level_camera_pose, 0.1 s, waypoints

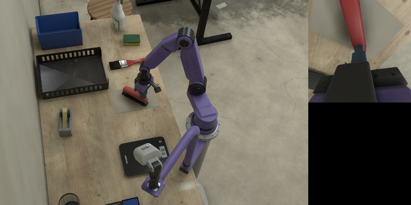R 39 1519 1146, 0 100 0, 54 0 84, 0. Camera 1579, 5 81 59, 100 -6 0
R510880537500600500554500584000

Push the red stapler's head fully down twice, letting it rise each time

R509875537500600500555500584040
